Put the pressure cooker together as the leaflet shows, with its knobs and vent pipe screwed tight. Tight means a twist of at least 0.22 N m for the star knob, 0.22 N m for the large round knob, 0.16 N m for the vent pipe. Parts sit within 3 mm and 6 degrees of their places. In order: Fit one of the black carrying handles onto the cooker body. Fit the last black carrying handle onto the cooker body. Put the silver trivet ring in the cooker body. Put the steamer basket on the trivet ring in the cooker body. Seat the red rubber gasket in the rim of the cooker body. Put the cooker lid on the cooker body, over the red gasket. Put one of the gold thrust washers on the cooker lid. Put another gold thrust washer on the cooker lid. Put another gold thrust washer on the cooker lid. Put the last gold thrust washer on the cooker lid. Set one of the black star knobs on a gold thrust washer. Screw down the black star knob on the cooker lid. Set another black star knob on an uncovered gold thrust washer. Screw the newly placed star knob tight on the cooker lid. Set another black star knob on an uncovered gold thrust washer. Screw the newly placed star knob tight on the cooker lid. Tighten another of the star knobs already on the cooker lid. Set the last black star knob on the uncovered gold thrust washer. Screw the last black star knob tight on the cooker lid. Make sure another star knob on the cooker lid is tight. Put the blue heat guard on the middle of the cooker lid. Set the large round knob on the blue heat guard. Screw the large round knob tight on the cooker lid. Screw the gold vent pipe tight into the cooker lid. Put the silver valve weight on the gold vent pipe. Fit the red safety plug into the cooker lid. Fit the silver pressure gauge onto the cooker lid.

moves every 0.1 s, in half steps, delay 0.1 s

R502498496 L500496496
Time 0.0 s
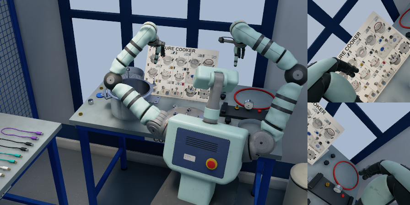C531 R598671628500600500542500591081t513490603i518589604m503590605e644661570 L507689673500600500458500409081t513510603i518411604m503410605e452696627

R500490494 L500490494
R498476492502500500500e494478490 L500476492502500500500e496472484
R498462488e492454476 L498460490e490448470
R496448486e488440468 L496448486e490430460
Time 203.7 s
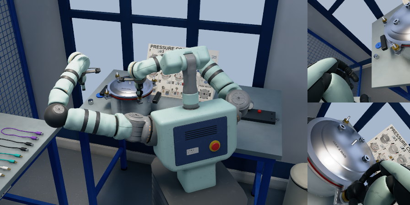C531 R482720638499600500512501599021t513516591i514562592m505537555e552669635 L417700617500600500533500406017t514482591i514440592m505463563e413678525

R504496499500412500500i500502500
R504498499500396500500e558612571
R502498501502392501500i500502499m500500501
R500498500501392503500m500500504
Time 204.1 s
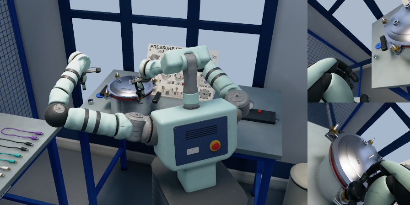C531 R482720638501600499451501587024t513513591i514564592m505537555e561683646 L418700617500600500533500406017t514482591i514440592m505463563e413678525

R501498498499392502500i500501500m500500505
R503498499500392500500m500500505e520598509
R502498501500390500500t501501500
R503500499500390500500i500499500m500500502
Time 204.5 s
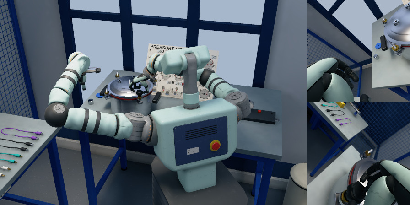C531 R482720638501600500403501522025t513513591i514565592m505537560e569706652 L418700617500600500533500406017t514482591i514440592m505463563e413678524

R503498499499392502500e471534486
R503498497499392502500m500500501
R501498496500392500500t500502500i500497500
R501496496500392500500t500504500i500495500
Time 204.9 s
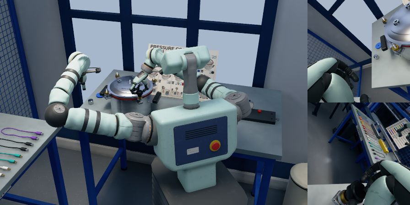C531 R482720638501600500418500443024t513514591i514564592m505537562e563713649 L418700617500600500533500406017t514482591i514440592m505463563e413678524

R503496497500400500500t500501500i500495500
R503498497502438501500t500499500i501495500
R503498499502478501500i500499500
Rt499504499i500498499m500500499
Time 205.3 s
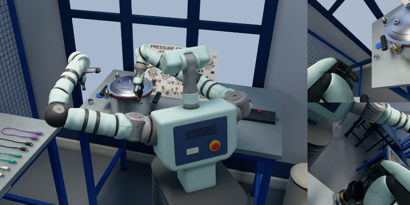C531 R482720638500600499464499407021t514514591i514559592m505537562e552706644 L417700617500600500533500406017t514482591i514440592m505463563e413678524

Rt500508498i501495498m500500497
Rt500509498i501493497
R503496497t500507498m500500497
R503496497501526498500t500508498i501491497m500500497e509518503
